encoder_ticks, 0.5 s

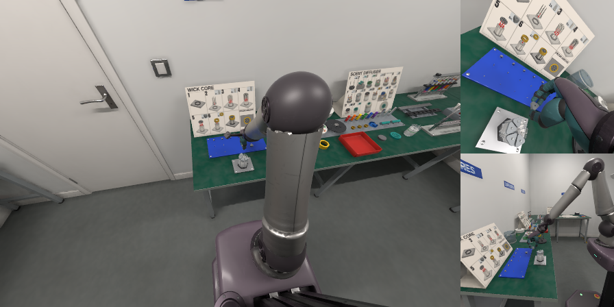R joints -4 25 -7 115 -3 3 6, 546 -11 894, 0 -2 -100, 100 -8 0, 15, tips 16 31 124, 23 62 126, 6 61 124, -10 42 60, -21 40 55. Torso joints 638. Base. Head -9 52. Camera 17 142 1517, 61 -9 -78, -15 -99 0
2005,2332,1972,3359,2013,2083,2116,15,16,31,124,23,62,126,6,61,124,-10,42,60,-21,40,55,638,0,0,2048,1950,2636

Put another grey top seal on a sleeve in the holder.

1522,2388,1503,3409,2002,2140,2494,0,16,35,123,24,58,124,6,60,124,-10,42,60,-20,40,55,638,0,0,2048,1951,2635
